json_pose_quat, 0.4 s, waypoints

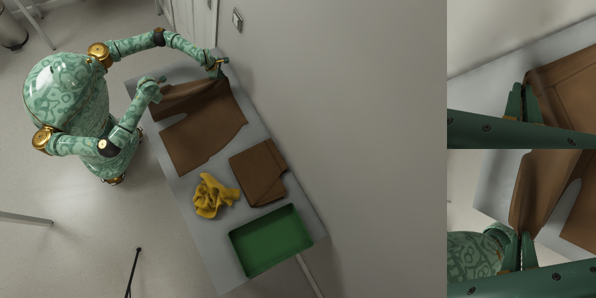R 445 127 998, -24 23 -94, 95 -13 -28, 4. L 715 432 901, 41 24 -88, 18 -97 -18, 5. Base. Camera 929 -427 2224, -5 33 -94, 94 32 6
{"right": {"position": [0.445, 0.127, 0.998], "rotation": [0.170, -0.752, -0.637, 0.018], "gripper": 0.004}, "left": {"position": [0.715, 0.432, 0.901], "rotation": [0.108, -0.967, -0.069, -0.221], "gripper": 0.005}, "base": [0.000, 0.000, 0.000]}

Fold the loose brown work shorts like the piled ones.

{"right": {"position": [0.431, 0.132, 0.999], "rotation": [0.170, -0.754, -0.634, 0.018], "gripper": 0.003}, "left": {"position": [0.705, 0.434, 0.902], "rotation": [0.107, -0.967, -0.065, -0.223], "gripper": 0.003}, "base": [0.014, -0.009, 0.009]}
